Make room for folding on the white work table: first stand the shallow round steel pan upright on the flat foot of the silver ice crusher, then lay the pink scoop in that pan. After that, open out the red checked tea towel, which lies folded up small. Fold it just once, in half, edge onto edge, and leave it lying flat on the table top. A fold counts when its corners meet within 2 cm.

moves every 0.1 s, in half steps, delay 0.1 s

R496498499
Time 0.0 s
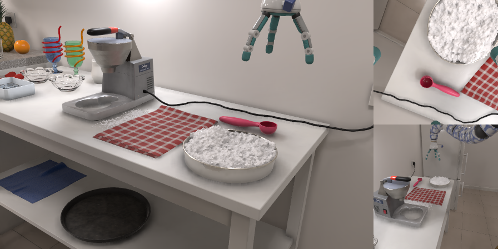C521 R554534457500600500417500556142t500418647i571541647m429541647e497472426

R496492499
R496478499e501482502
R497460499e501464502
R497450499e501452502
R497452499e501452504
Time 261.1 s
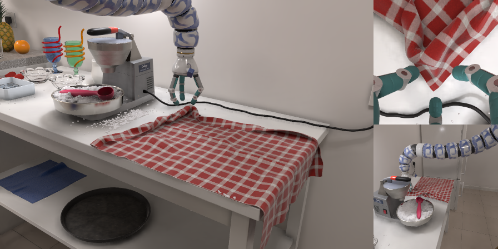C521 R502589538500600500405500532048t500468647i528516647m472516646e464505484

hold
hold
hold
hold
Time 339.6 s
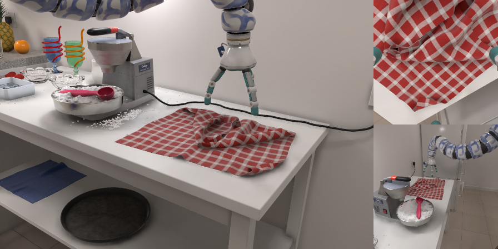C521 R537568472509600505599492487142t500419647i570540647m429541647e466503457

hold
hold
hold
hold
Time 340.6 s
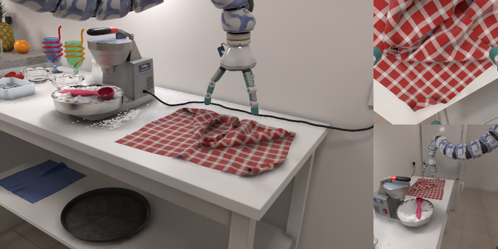C521 R538569471510599506599491486137t500424647i566538648m434539648e465504456

R499518466507508491500t500510500i492495499m508495499
R501518466507508491500t500506500i492495499m508495499
R501518466507508491500t500504500i491495500m509495500
R502520468507506491500t500504500i490494500m510494500e483516482
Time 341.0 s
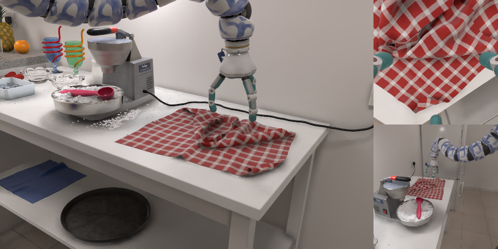C521 R538572465515598509597487481111t500435647i554531647m445532647e462508453

R500520468507506491500t500506500i490494500m510494500e483516482
R500520468506506494500t500507500i491494500m510494500
R498520469506508494500t500508500i490494500m510494500
R502518468507508491500t500508500i490494500m510494500
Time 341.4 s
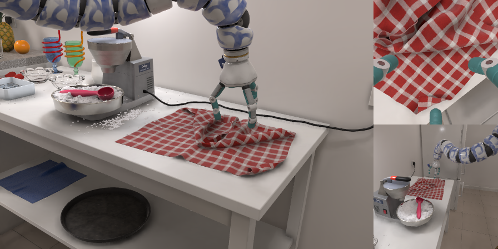C521 R539575461518598512596485478091t500442647i544525647m456525647e459510450

R502518468507508491500t500508500i490494500m510494500
R501518466507506491500t500508500i489494500m511494500
R499520466507506491500t500511500i489494500m511494500
R497520467507506491500t500512500i489494500m511494500
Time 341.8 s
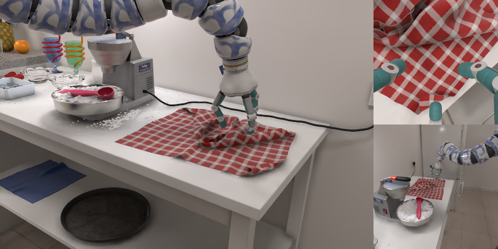C521 R540579455524596516594481472061t500455647i530517647m470517647e456514447

R500520468507508491500t500512500i489494500m511494500
R502518468507508491500t500513500i493496500m507496500
R503518467506508492500t500513500i494497500m505497500
R499520466506508492500t500513500m504498500
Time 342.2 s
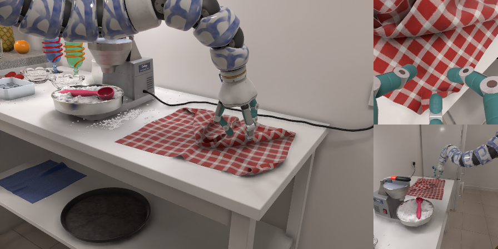C521 R540583450529594519592478468034t500471647i520511647m480512647e453517443

R499520466506508494500t500508497i488493495m512493495
R497522467508506493500t500505499i499499499m502499499
R500520468507506491500
R502518468507506491500
